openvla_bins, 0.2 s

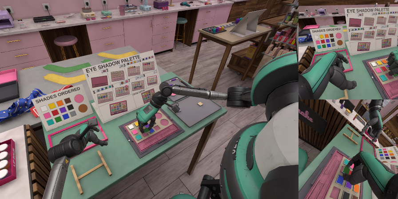R -14 145 760, -2 75 66, -85 33 -41, 11, tips 15 29 125, 15 65 126, 7 44 66, -10 42 59, -21 40 54. L -203 154 654, 43 40 81, 60 53 -59, 45, tips 15 -6 124, 15 -87 126, 6 -44 74, -10 -40 66, -22 -39 59. Base. Camera 658, 3 -75 -66

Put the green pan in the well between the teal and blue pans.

125 133 130 128 126 126 0 128 128 128 128 128 128 128 128 128 128 128 128 128 128 128 128 128 128 128 128 128 118 128 128 128 128 128 128 128 128 128 128 128 128 128 128 128 128 128 128
